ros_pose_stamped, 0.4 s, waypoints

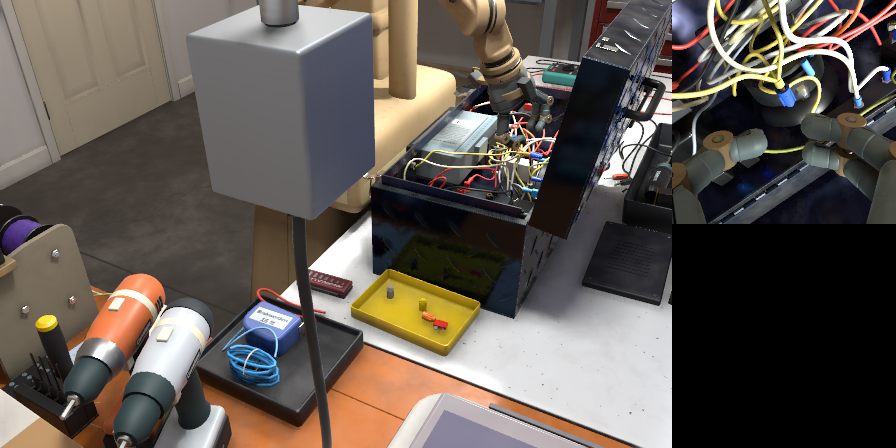R 28 415 178, -29 32 -90, -85 35 39, 19, tips 0 -17 108, 10 16 109, -10 17 109. Camera 991 668 647, -70 -46 -54, -52 85 -5
pose: {position: {x: 0.0284, y: 0.4148, z: 0.1784}, orientation: {x: 0.529, y: -0.820, z: -0.216, w: 0.035}}
gripper: {position: 0.0188}
thumb: {thumb_x: 0.0000, thumb_y: -0.0169, thumb_z: 0.1085}
index: {index_x: 0.0097, index_y: 0.0160, index_z: 0.1094}
middle: {middle_x: -0.0097, middle_y: 0.0166, middle_z: 0.1091}

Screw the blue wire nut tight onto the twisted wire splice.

pose: {position: {x: 0.0307, y: 0.4140, z: 0.1811}, orientation: {x: 0.525, y: -0.817, z: -0.234, w: 0.049}}
gripper: {position: 0.0210}
thumb: {thumb_x: 0.0000, thumb_y: -0.0203, thumb_z: 0.1110}
index: {index_x: 0.0097, index_y: 0.0185, index_z: 0.1118}
middle: {middle_x: -0.0097, middle_y: 0.0190, middle_z: 0.1115}
